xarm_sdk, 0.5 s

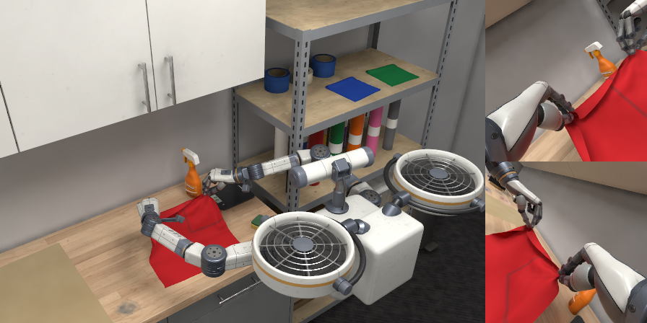R 540 215 1063, 37 42 -83, 54 63 56, 0, tips 14 37 125, 22 48 125, 6 49 125, -10 43 56, -22 42 51. L 540 452 1061, 51 -22 -83, -77 31 -55, 0, tips 15 -38 125, 24 -49 125, 7 -49 124, -10 -43 56, -22 -42 51. Camera -921 1076 2326, 68 -48 -55, -58 -81 0
right.set_servo_cartesian([539.9, 215.2, 1062.5, 146.0, 0.2, 139.1])
right.set_gripper_position(0)
right.move_thumb(13.6, 37.3, 125.1)
right.move_index(22.5, 48.0, 125.0)
right.move_middle(6.4, 48.8, 125.2)
right.move_ring(-10.0, 43.3, 55.5)
right.move_little(-22.0, 42.2, 50.8)
left.set_servo_cartesian([539.8, 452.2, 1060.9, -146.6, -0.6, -112.5])
left.set_gripper_position(0)
left.move_thumb(14.7, -37.6, 124.5)
left.move_index(23.5, -49.4, 125.3)
left.move_middle(6.5, -49.1, 124.2)
left.move_ring(-10.4, -43.2, 55.6)
left.move_little(-22.0, -42.1, 50.9)

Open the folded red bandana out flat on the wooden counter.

right.set_servo_cartesian([540.6, 215.2, 1062.2, 146.0, 0.2, 139.0])
right.move_thumb(17.1, 61.1, 115.4)
right.move_index(20.5, 38.3, 121.0)
right.move_middle(5.3, 39.6, 120.7)
right.move_ring(-10.2, 42.9, 55.8)
right.move_little(-21.5, 41.9, 51.2)
left.set_servo_cartesian([541.0, 452.5, 1061.2, -146.6, -0.6, -112.5])
left.move_thumb(16.9, -59.4, 116.0)
left.move_index(20.7, -39.8, 121.1)
left.move_middle(5.4, -41.4, 120.0)
left.move_ring(-10.6, -43.5, 55.3)
left.move_little(-21.6, -42.1, 50.9)
